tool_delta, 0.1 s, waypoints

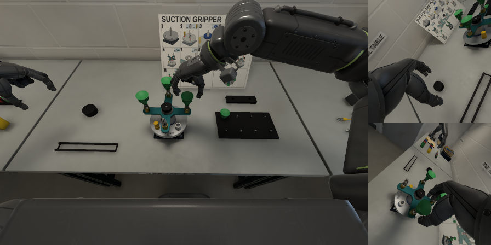R 12 292 291, 1 100 0, -97 0 26, 50, tips 13 8 105, 20 70 105, 5 70 105, -9 34 55, -18 33 48. L -398 271 258, 0 100 0, -42 0 -91, 64, tips 12 -1 105, 20 -78 105, 5 -78 105, -9 -34 56, -18 -33 50. Base. Head 0 57. Camera 492, 0 84 54, 100 0 0

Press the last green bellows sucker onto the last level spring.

R484472470500500498501t500500500i500500500m500500500r500500500l500500500 L501500500500500499501t500500500i500500500m501499500r500500500l500500500 B500500499 E498499
